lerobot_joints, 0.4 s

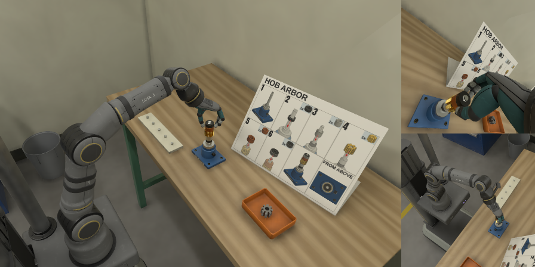R joints -8 9 0 74 -22 67 38, 535 15 158, 1 -1 -100, 89 -45 1, 32, tips 12 16 104, 18 64 105, 4 57 104. Torso joints 349. Base. Camera 60 -607 781, 44 62 -65, 82 -57 1
{"j1.pos": -8.3, "j2.pos": 8.9, "j3.pos": -0.5, "j4.pos": 74.0, "j5.pos": -22.2, "j6.pos": 66.7, "j7.pos": 38.0, "grip.pos": 39, "thumb_x.pos": 12.0, "thumb_y.pos": 16.0, "thumb_z.pos": 104.1, "index_x.pos": 17.7, "index_y.pos": 63.6, "index_z.pos": 105.3, "middle_x.pos": 3.8, "middle_y.pos": 57.0, "middle_z.pos": 104.2, "t1.pos": 348.7, "forward.pos": 0.0, "left.pos": 0.0, "turn_left.pos": 0.0}

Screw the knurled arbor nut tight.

{"j1.pos": -8.3, "j2.pos": 8.9, "j3.pos": -0.5, "j4.pos": 73.9, "j5.pos": -22.2, "j6.pos": 66.7, "j7.pos": 38.0, "grip.pos": 64, "thumb_x.pos": 12.6, "thumb_y.pos": 7.3, "thumb_z.pos": 104.2, "index_x.pos": 19.7, "index_y.pos": 70.6, "index_z.pos": 105.3, "middle_x.pos": 5.0, "middle_y.pos": 71.8, "middle_z.pos": 104.6, "t1.pos": 348.7, "forward.pos": -0.1, "left.pos": -0.1, "turn_left.pos": 0.0}
